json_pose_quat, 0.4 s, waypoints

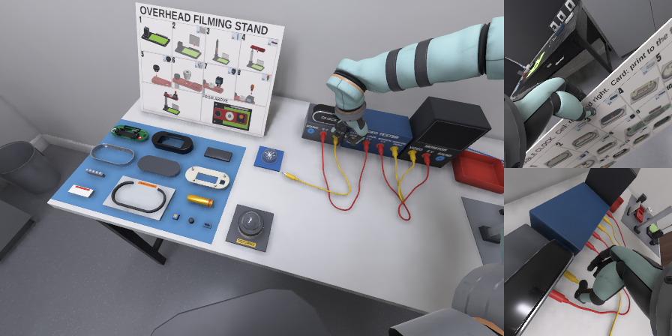R 497 -384 863, 23 15 -96, -53 -81 -25, 12, tips 14 22 90, 14 57 92, 5 36 62. L -127 631 767, 0 -1 -100, 0 -100 1, 0, tips 11 -38 104, 15 -47 104, 2 -47 105. Base. Head -14 46. Camera 155 -19 1317, 54 -17 -82, -24 -97 4
{"right": {"position": [0.497, -0.384, 0.863], "rotation": [0.106, -0.947, 0.288, -0.091], "gripper": 0.012, "thumb": [0.014, 0.022, 0.090], "index": [0.014, 0.057, 0.092], "middle": [0.005, 0.036, 0.062]}, "left": {"position": [-0.127, 0.631, 0.767], "rotation": [0.006, 1.000, -0.002, -0.002], "gripper": 0.000, "thumb": [0.011, -0.038, 0.104], "index": [0.015, -0.047, 0.104], "middle": [0.002, -0.047, 0.105]}, "base": [0.000, 0.000, 0.000], "head": [-0.250, 0.798]}

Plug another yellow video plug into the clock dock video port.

{"right": {"position": [0.469, -0.383, 0.883], "rotation": [0.105, -0.947, 0.289, -0.089], "thumb": [0.014, 0.021, 0.091], "index": [0.014, 0.057, 0.091]}, "left": {"position": [-0.128, 0.631, 0.768], "rotation": [0.005, 1.000, -0.002, -0.002], "thumb": [0.014, -0.064, 0.090], "index": [0.017, -0.029, 0.095], "middle": [0.003, -0.038, 0.101]}}
